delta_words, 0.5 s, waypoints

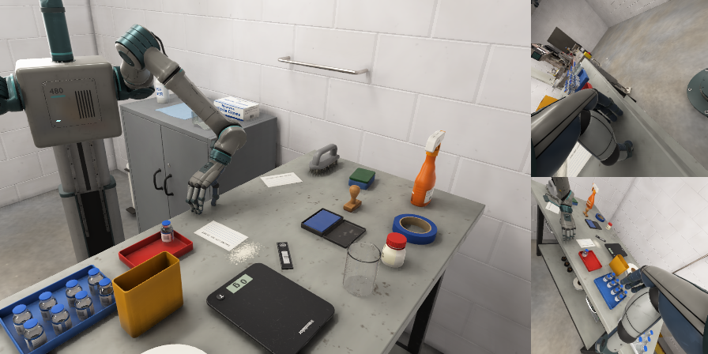R -615 268 693, 0 100 0, 96 0 -27, 93, tips 15 -10 122, 21 103 119, 4 105 123, -13 105 119, -28 101 98. L -166 577 961, 8 99 -10, 78 0 62, 47, tips 14 -18 122, 21 -81 123, 4 -79 123, -12 -79 120, -28 -82 106. Camera 591, 1 45 89, 100 -2 0

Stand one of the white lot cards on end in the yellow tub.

R right 1t500500500 L right 10 up 25 near 15 tipaway 0 open 46t502526500i500482498m500481500r500480499l500484494
